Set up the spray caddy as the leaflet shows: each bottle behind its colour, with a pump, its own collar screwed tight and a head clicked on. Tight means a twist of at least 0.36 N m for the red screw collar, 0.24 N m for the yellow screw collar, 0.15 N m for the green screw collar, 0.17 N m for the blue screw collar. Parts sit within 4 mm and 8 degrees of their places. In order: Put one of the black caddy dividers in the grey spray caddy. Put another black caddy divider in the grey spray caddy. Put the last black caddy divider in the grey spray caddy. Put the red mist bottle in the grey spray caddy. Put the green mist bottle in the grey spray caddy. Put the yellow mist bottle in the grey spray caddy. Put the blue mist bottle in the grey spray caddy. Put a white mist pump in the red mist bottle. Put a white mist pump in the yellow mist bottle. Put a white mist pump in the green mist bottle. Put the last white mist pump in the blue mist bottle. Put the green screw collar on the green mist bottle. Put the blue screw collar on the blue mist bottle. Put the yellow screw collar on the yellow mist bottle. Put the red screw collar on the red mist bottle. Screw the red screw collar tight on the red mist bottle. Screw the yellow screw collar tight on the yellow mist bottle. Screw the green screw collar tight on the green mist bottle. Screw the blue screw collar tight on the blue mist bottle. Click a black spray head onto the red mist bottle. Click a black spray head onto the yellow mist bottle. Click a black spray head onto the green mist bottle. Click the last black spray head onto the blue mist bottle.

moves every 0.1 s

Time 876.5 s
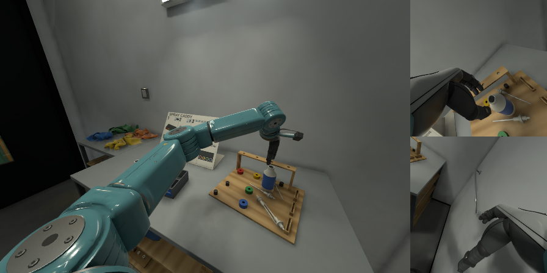C521 R601535173500600500582500557096t515488623i521606624m504606625e576545116 L568572376499600500446499416040t515481624i523426626m506426625e484542348 E555521

L505499499
L500501500
hold
hold
hold
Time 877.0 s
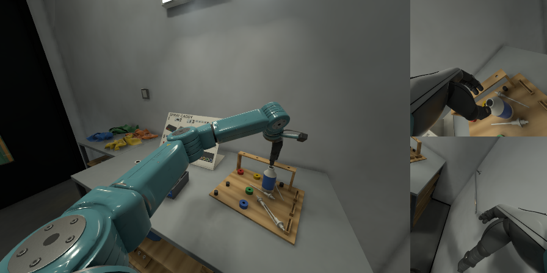C521 R601536173500600500582500557096t515488623i521606624m504606625e576545116 L570572376500600500446500416040t515481624i523426626m506426625e486543347 E555521

L500508500
L499516501
L499519501
L500518500
L500515499
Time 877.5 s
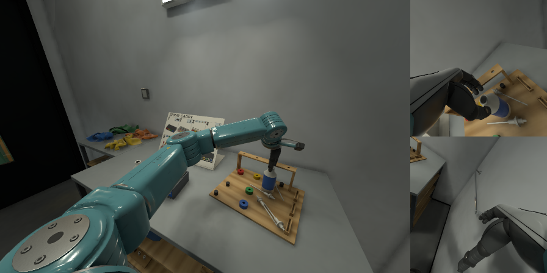C521 R601536173500600500582500557096t515488623i521606624m504606625e576545116 L569580376500600500446500416040t515481624i523426626m506426625e484546348 E555521

L500511500
hold
hold
L500500500t500497500i500504500m500502500
Lt500495500i500506500m500505500
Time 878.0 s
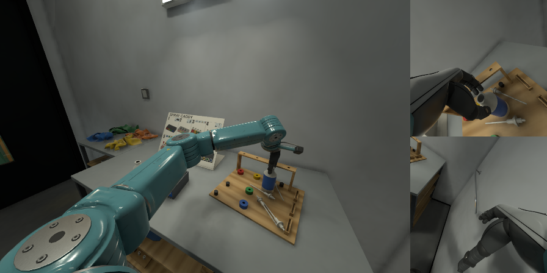C521 R601536173500600500582500557096t515488623i521606624m504606625e576545116 L569582376500600500446500416038t515480624i523427626m506427625e484548348 E555521

Lt500495500i500506500
Lt500495500i500507499m500505500
Lt500496500i500507499m500505500
Lt500496500m500505500
Lt500496500i500504500m500505500
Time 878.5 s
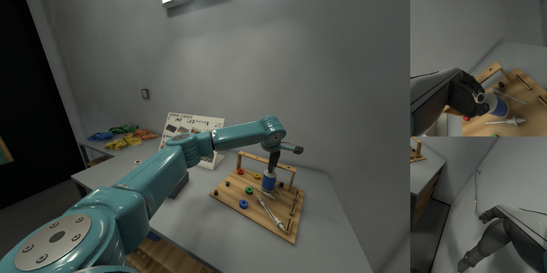C521 R601536173500600500582500557096t515488623i521606624m504606625e576545116 L569582376500600500446500416022t516473624i523437625m506435625e484548348 E555521

Lt500495500i500503500m500505500
Lt500501500i500499500m500505500
Lt500501500m500505500
Lt500496499i500502500m500501500
Lt501488497i500505499m500502498
